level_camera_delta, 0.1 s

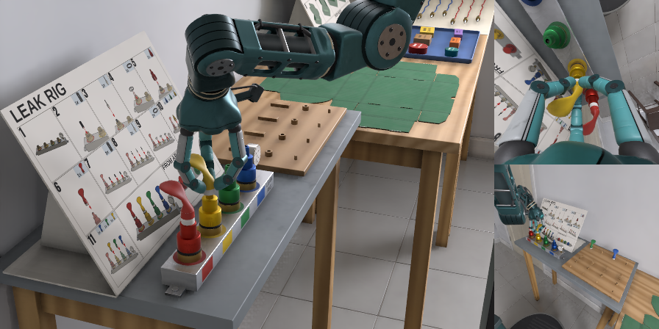R -58 502 993, 0 100 0, 19 0 -98, 11, tips 0 -10 151, 11 6 150, -16 9 151. Base. Camera 605, 0 43 90, 100 0 0

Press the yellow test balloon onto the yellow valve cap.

R500504500500500500489t498521486i479489486m531476472 B500500500
